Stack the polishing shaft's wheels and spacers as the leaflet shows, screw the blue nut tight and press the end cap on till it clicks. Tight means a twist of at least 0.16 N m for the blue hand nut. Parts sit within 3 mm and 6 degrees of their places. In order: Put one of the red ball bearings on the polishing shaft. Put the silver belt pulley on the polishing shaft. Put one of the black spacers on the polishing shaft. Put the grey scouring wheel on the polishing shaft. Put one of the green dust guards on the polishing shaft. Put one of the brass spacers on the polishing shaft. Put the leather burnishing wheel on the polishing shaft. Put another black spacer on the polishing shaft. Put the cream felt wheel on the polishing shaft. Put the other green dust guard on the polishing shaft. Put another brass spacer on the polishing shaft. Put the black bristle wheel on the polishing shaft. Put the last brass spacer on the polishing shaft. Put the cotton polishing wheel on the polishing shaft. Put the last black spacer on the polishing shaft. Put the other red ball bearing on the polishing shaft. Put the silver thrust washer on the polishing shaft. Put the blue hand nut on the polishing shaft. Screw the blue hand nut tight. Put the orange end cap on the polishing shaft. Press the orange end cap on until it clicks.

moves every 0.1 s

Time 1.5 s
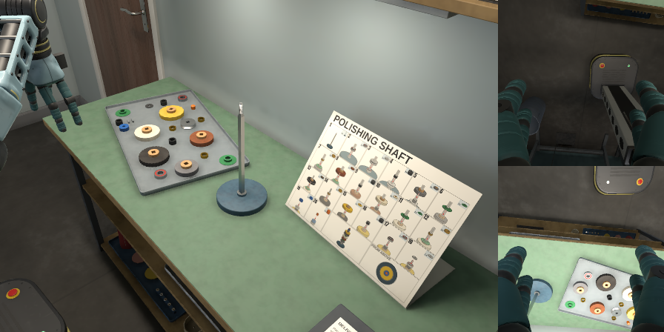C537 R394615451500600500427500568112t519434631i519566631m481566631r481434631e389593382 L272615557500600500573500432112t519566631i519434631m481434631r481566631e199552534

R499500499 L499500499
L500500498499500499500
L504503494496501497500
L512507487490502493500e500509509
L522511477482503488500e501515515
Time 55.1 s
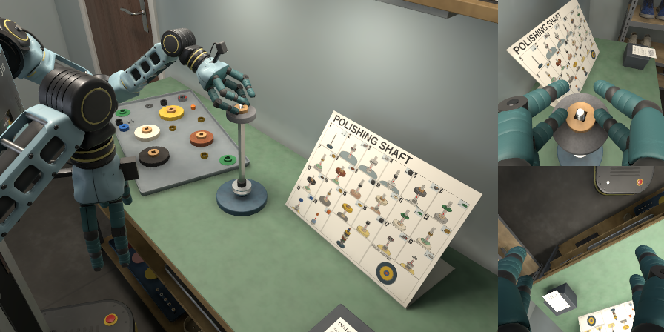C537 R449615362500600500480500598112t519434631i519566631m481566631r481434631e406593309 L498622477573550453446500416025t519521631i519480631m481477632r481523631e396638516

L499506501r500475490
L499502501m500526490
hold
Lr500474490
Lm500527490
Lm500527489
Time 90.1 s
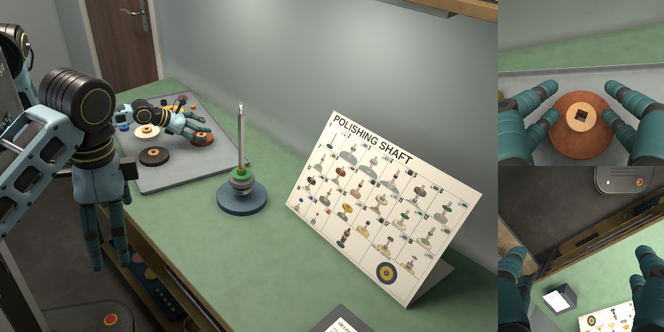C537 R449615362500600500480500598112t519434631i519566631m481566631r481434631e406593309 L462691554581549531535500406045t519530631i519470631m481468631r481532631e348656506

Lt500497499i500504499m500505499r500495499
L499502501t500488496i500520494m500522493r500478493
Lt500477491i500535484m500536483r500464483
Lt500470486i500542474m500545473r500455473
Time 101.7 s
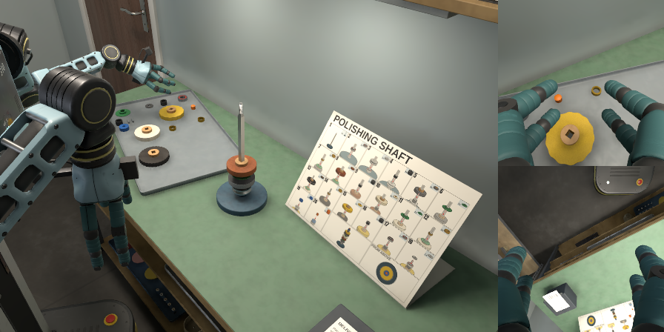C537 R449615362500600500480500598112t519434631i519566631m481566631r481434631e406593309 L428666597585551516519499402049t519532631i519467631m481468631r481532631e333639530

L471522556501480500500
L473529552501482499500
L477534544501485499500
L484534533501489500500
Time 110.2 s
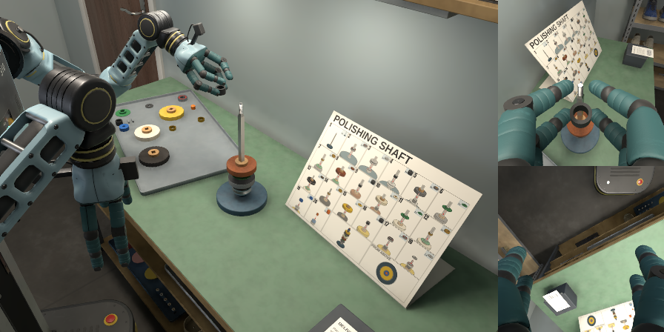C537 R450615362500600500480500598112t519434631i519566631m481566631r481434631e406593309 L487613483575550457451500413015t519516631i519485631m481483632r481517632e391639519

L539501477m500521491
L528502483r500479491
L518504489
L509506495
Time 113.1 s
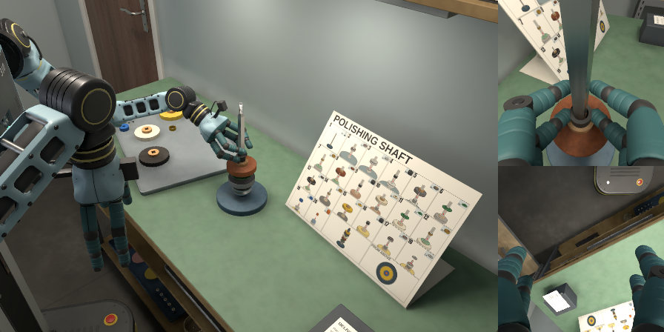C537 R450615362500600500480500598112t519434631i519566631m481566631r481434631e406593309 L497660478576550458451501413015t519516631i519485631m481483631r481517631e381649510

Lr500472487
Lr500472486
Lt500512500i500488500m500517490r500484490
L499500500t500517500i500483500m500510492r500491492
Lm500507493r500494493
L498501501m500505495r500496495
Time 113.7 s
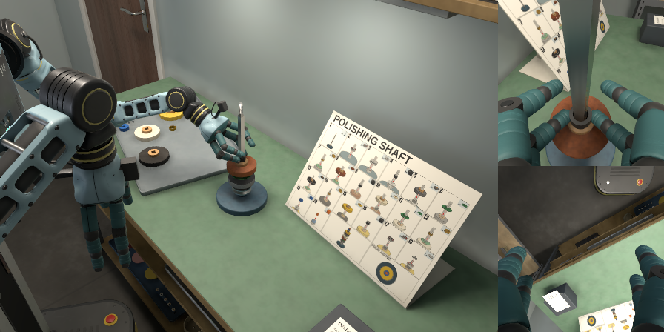C537 R450615362500600500480500598112t519434631i519566631m481566631r481434631e406593309 L498660477576550458451501413043t519530631i519471631m481482629r481518628e381649510

Lm500502497r500499498
L497499502m500500498r500501499
L494497503m500498500r500504501
L488495507m500495501r500506502
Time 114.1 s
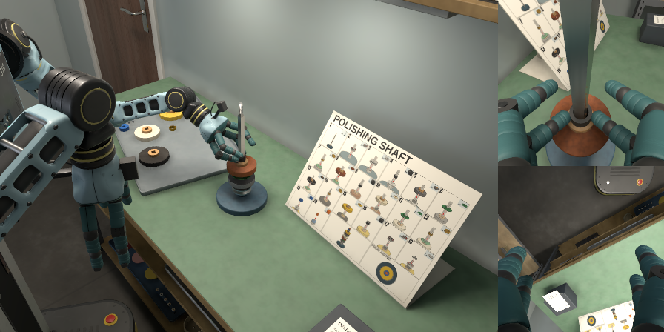C537 R449615362500600500480500598112t519434631i519566631m481566631r481434631e406593309 L497660478576550458451501413049t519533631i519468631m481481627r481520627e381649510

L478492514m500492502r500508502
L468490523m500489503r500510503
L460488533500499500500m500491503r500508502e464499526
L455488541500498500500m500494502r500506502e459497529
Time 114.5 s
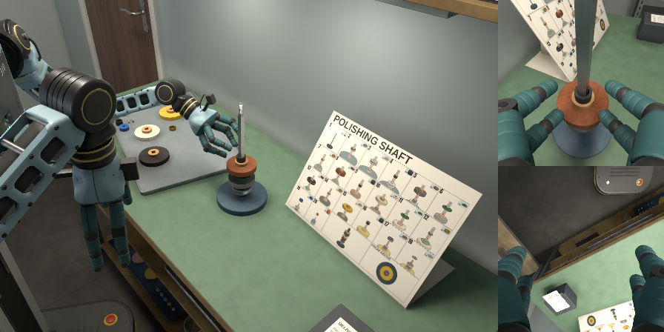C537 R450615362500600500480500598112t519434631i519566631m481566631r481434631e406593309 L488657484576550458451501413049t519533631i519468631m481471630r481529630e373650515

L454488546500496500500e455494529
L455489548499495500500
L456490549499493500500m500499500
L456492550500492500500
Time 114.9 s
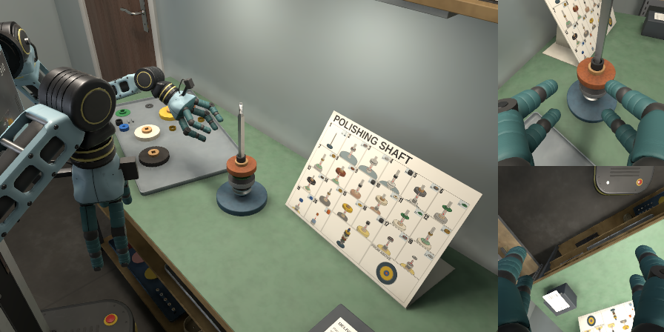C537 R449615362500600500480500598112t519434631i519566631m481566631r481434631e406593309 L473653500578550462457500410049t519533631i519468631m481468631r481532631e356648524

L456494550500490500500
L456496550500489500500
L456498550500487500500
L456500550500486500500
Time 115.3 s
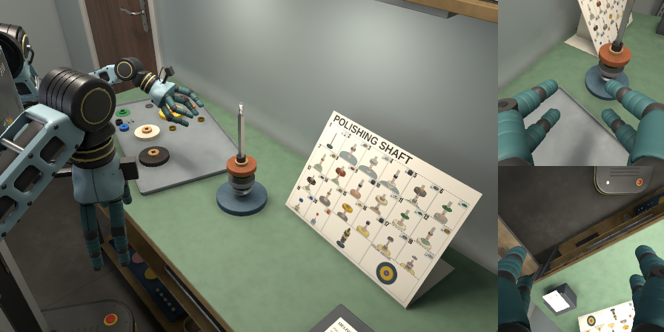C537 R449615362500600500480500598112t519434631i519566631m481566631r481434631e406593309 L458652517582549472468500405049t519533631i519468631m481468631r481532631e339645526

L455503549500484500500
L454506549500483500500
L454509547501482501500
L453513547501481501500
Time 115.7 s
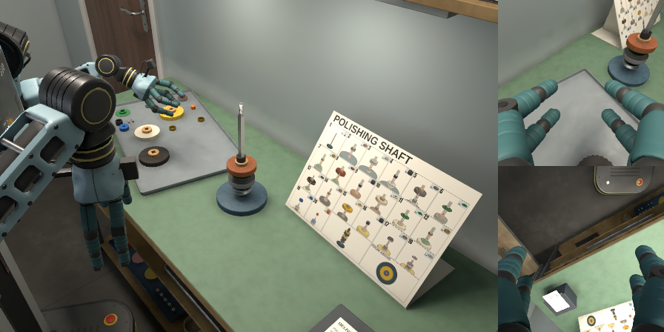C537 R449615362500600500480500598112t519434631i519566631m481566631r481434631e406593309 L443653534586549488486500401049t519533631i519468631m481468631r481532631e324642519

L453517545501480501500
L453522544500480500500
L455527542500479500500
L457533539500478500500
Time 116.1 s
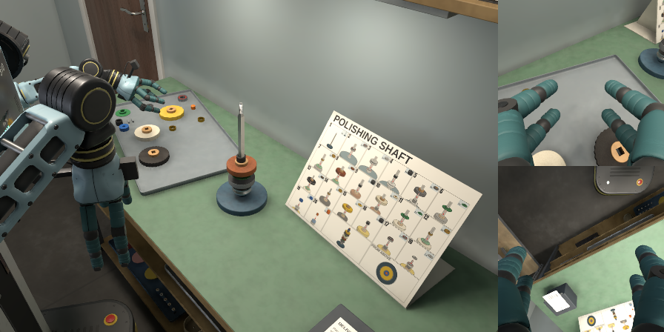C537 R449615362500600500480500598112t519434631i519566631m481566631r481434631e406593309 L428660549587550507508500400049t519533631i519468631m481468631r481532631e314641508

L460539536500477501500
L464544532501477500500
L470544526501479500500
L477540519500483500500
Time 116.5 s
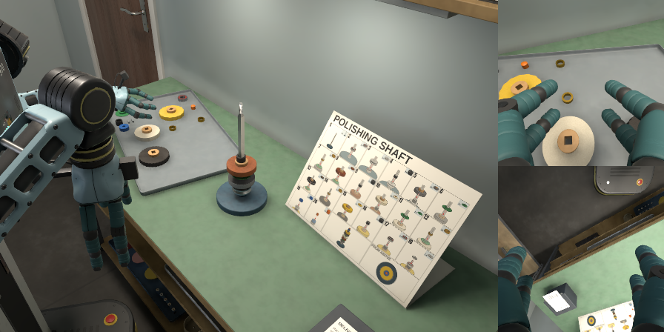C537 R449615362500600500480500598112t519434631i519566631m481566631r481434631e406593309 L416673560582549529533500406049t519533631i519468631m481468631r481532631e312642496

L484530512500488501500
L491518506500493501500
hold
hold
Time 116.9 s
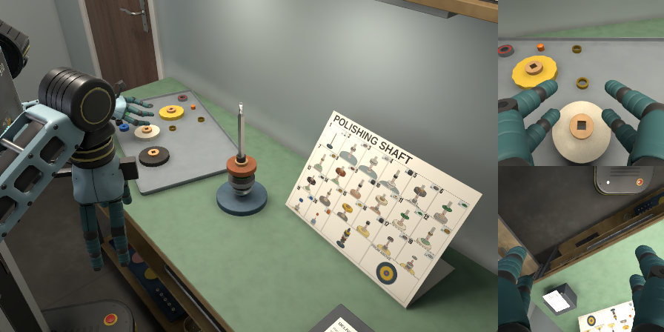C537 R449615362500600500480500598112t519434631i519566631m481566631r481434631e406593309 L412681564578550537543500410049t519533631i519468631m481468631r481532631e314644491

hold
hold
L500512500
L500523500
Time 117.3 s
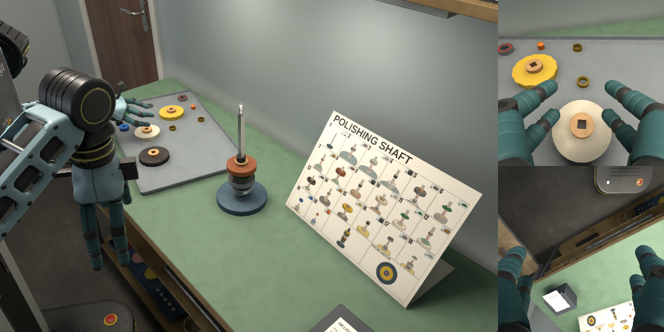C537 R449615362500600500480500598112t519434631i519566631m481566631r481434631e406593309 L412683564578550538543500410049t519533631i519468631m481468631r481532631e314645491

L500529500
L499526500
L499517500
hold
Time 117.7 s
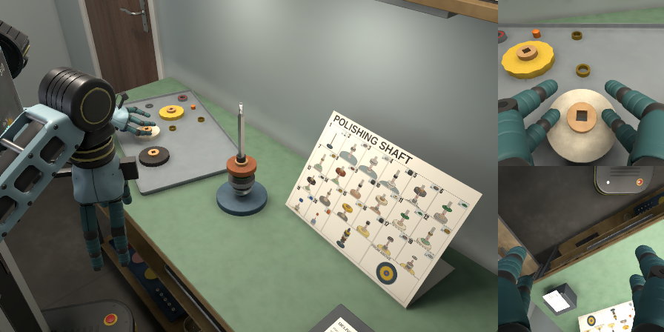C537 R449615362500600500480500598112t519434631i519566631m481566631r481434631e406593309 L412691564578550538543500410049t519533631i519468631m481468631r481532631e314645492

hold
hold
hold
L499502500t500494500i500506500m500506500r500494500
Lt500497500i500505500m500504500r500495500
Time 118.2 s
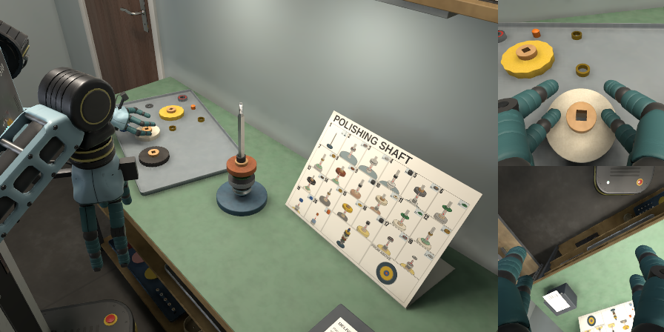C537 R449615362500600500480500598112t519434631i519566631m481566631r481434631e406593309 L412691563578550538543500410044t519530631i519470631m481470631r481531631e315645492

Lt500486497i500521495m500520495r500479495
Lt500475491i500536485m500537485r500462484
Lt500468485i500544474m500545474r500453473
Lt500478489i500531480m500542475r500458475
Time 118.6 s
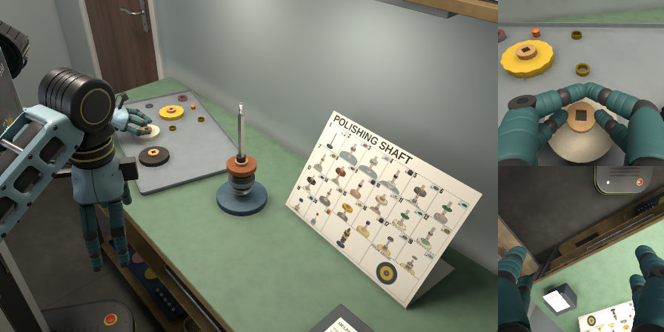C537 R449615362500600500480500598112t519434631i519566631m481566631r481434631e406593309 L412691563578550538543500410000t519509624i519499621m481478630r481523630e314645492

L499498501t500492497i500512494m500537480r500462480
L499494501t500496499i500506498m500532485r500467484
L499487501t500499500i500502500m500528488r500471487
L500479499t500501501i500499502m500524491r500475491
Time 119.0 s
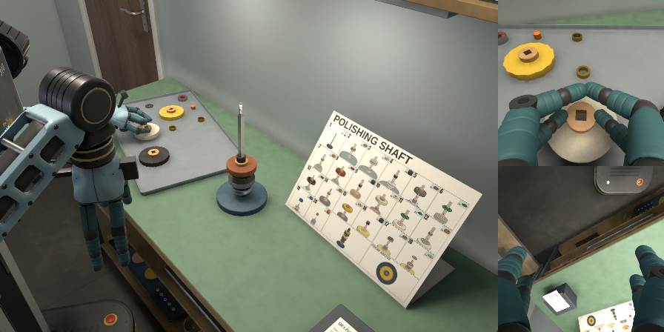C537 R449615362500600500480500598112t519434631i519566631m481566631r481434631e406593309 L412689564578550538543500410000t519510626i519498623m481477630r481523630e314645492

L504468494499500501500t500511506i500481509m500502502r500497502
L510458489499501502500m500503502
L519452481499503503500r500496501
L528452474499506503500i500493502m500506500r500494500
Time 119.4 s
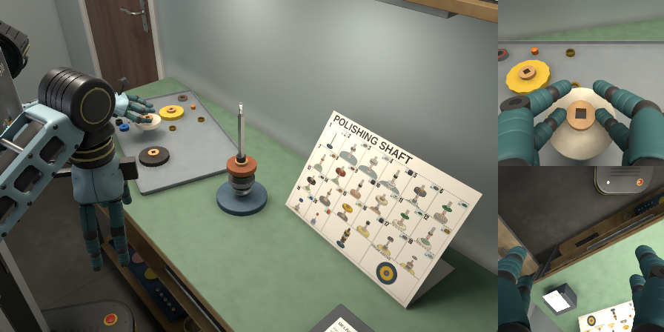C537 R449615362500600500480500598112t519434631i519566631m481566631r481434631e406593309 L416675559577553536541501409023t519520631i519481631m481476632r481524632e316646489

L536456468499509502500
L541460465499512501500m500507499r500493499
L543464463499515500500m500508498r500492498
L544466463500517500500
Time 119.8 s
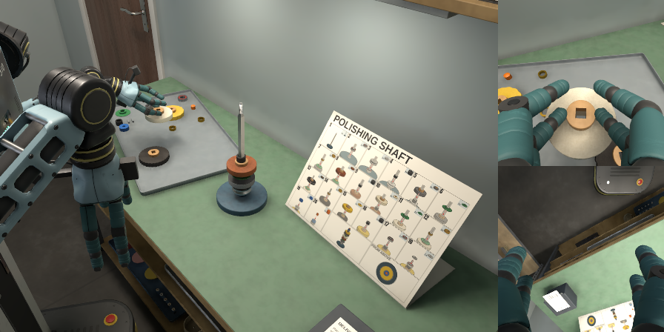C537 R449615362500600500480500598112t519434631i519566631m481566631r481434631e406593309 L430662547580554524529500404025t519521631i519480631m481476633r481524633e323650492

L543466462500520500500m500509497r500491497
L542465461500521499500
L540463461500523499500m500510497r500490497
L538462462499524499500m500510497r500490497
